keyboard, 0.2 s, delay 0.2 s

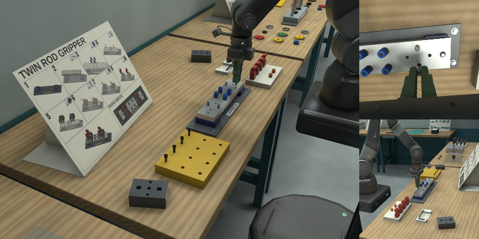R 201 533 1112, 0 100 0, 46 0 89, 7. Base. Camera 616, 1 53 85, 100 -1 0

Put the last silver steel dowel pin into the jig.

> x7
